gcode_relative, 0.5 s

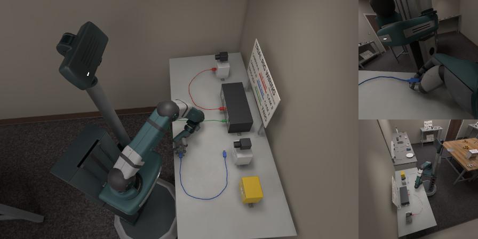R 176 294 873, 38 -73 -56, -89 -46 0, 6, tips 16 30 124, 16 57 125, 7 43 71. Base. Camera 460 -133 2024, -28 46 -84, 90 44 -6

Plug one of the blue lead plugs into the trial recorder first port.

G91 G1 X0.0 Y-0.3 Z0.9 A0.0 B0.0 C0.0 S0.0
M100 (index) 0.8 -1.1 0.0
M100 (middle) 0.1 0.2 -4.5
